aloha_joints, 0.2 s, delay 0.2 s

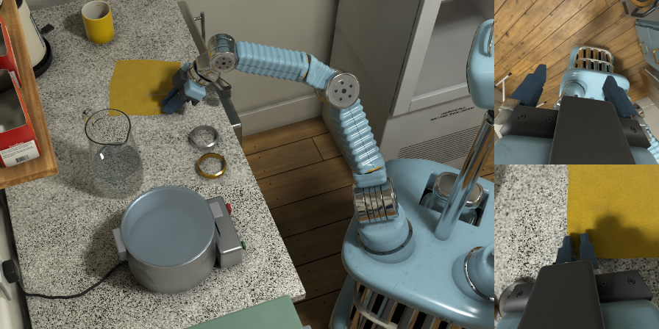R joints -24 -24 -64 63 -36 68 -3, 172 -770 919, 36 -53 -76, -83 -56 0, 15. L joints -23 12 2 61 -20 114 18, 424 202 950, 0 0 -100, 0 -100 0, 94. Torso joints 249. Camera 1184 -88 2334, -53 -24 -81, -43 91 1
[-0.400, 0.211, 0.039, 1.063, -0.356, 1.998, 0.312, 1.00, -0.420, -0.412, -1.116, 1.092, -0.629, 1.193, -0.055, 0.16, 0.249]

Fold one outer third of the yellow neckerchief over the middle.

[-0.401, 0.212, 0.039, 1.061, -0.357, 1.999, 0.312, 1.00, -0.412, -0.416, -1.116, 1.101, -0.632, 1.184, -0.051, 0.10, 0.249]
